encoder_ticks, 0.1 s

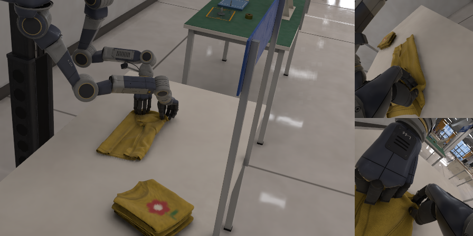R joints -27 39 -17 47 44 -65 -63, 444 175 17, 0 1 -100, -7 100 1, 2, tips 17 41 122, 21 58 125, 5 58 124, -13 55 121, -28 56 109. L joints -11 -10 23 103 40 -89 -81, 327 160 18, 0 0 -100, -33 95 0, 1, tips 15 -42 121, 20 -57 125, 4 -58 124, -13 -55 122, -28 -57 109. Torso joints 655. Base. Camera 1102 -1484 1051, -29 82 -50, 91 39 11
1736,2493,1853,2582,2545,1311,1333,2,17,41,122,21,58,125,5,58,124,-13,55,121,-28,56,109,1919,1937,2309,3224,2508,1038,1126,1,15,-42,121,20,-57,125,4,-58,124,-13,-55,122,-28,-57,109,655,0,0,2048

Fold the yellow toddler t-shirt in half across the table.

1736,2494,1853,2576,2544,1313,1331,0,19,63,112,20,42,119,5,50,121,-13,53,121,-27,55,109,1919,1938,2309,3219,2504,1041,1125,0,18,-64,111,20,-41,119,5,-52,122,-13,-53,122,-28,-55,109,655,0,0,2048
